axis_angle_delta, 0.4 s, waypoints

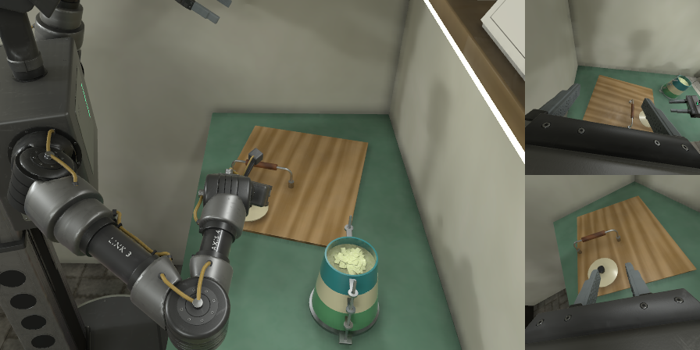R 494 -144 160, 45 66 -60, 82 -57 -2, 46. L 509 292 437, 76 -40 -51, -46 -89 1, 110. Base. Camera 280 -1035 947, 19 75 -63, 97 -26 -1

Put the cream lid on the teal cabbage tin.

right position: -1.1 7.3 -4.6; rotation: -0.52 -0.23 0.82 2.4
left position: 0.0 0.0 0.0; rotation: -0.89 -0.16 -0.43 0.1
base: 0.0 0.0 0.0
